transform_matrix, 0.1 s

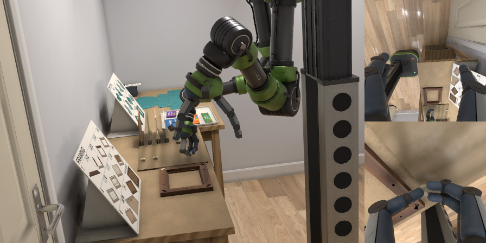R 379 -215 841, -4 -6 -100, -50 -86 7, 5, tips 0 -11 129, 12 11 130, -12 11 131. L 359 496 1157, 2 2 -100, 99 -14 2, 126, tips 0 75 145, 12 -74 147, -12 -74 147. Base. Camera 446 1558 1502, -3 -96 -28, -99 6 -11
right matrix: 0.865 -0.500 -0.038 0.379 -0.501 -0.863 -0.061 -0.215 -0.003 0.072 -0.997 0.841; gripper: 0.005; thumb: 0.000 -0.011 0.129; index: 0.012 0.011 0.130; middle: -0.012 0.011 0.131
left matrix: 0.140 0.990 0.020 0.359 0.990 -0.140 0.019 0.496 0.021 0.017 -1.000 1.157; gripper: 0.126; thumb: 0.000 0.075 0.145; index: 0.012 -0.074 0.147; middle: -0.012 -0.074 0.147
base: 0.000 0.000 0.000

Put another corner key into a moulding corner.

right matrix: 0.765 -0.643 -0.041 0.356 -0.644 -0.763 -0.052 -0.188 0.002 0.066 -0.998 0.840; gripper: 0.000; thumb: 0.000 -0.009 0.128; index: 0.012 0.009 0.129; middle: -0.012 0.009 0.129
left matrix: 0.140 0.990 0.020 0.358 0.990 -0.140 0.019 0.496 0.022 0.017 -1.000 1.157
